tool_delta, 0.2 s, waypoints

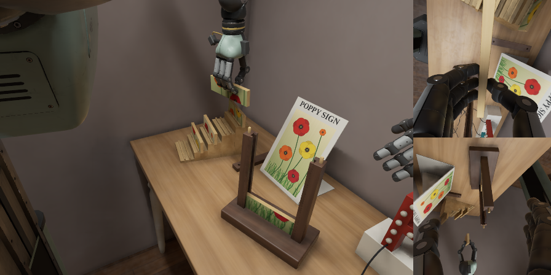R 351 269 414, -50 79 35, -58 0 -82, 126, tips 0 -75 145, 23 74 147, 0 74 147, -23 74 147. L 79 281 744, 6 100 3, 81 -6 59, 7, tips 0 14 145, 23 -12 146, 0 -11 147, -23 -11 147. Base. Camera 1399, 0 53 85, 100 0 0

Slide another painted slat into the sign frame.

R500500500 L459499491501500495493t500486494i500507497m500510496r500507497 B500500500
